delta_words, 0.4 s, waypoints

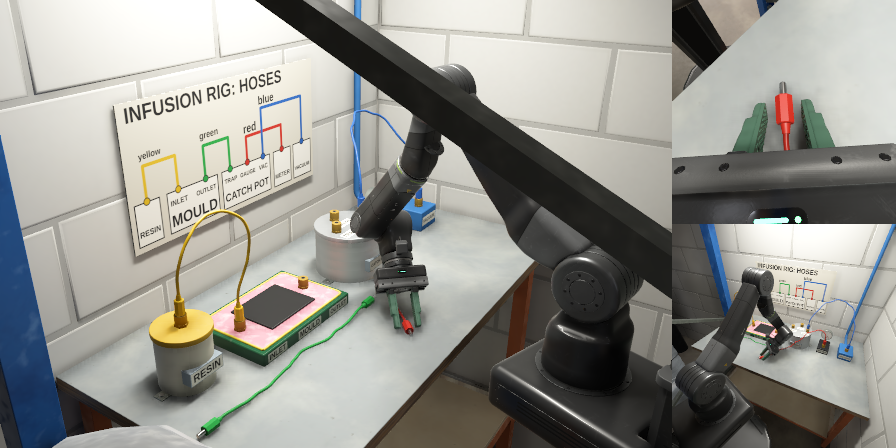R 148 765 1208, 11 71 -70, -99 0 -16, 35. Base. Camera 782, 0 40 92, 100 1 0

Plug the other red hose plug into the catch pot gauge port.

R left 1 down 1 tipaway 0 close 35
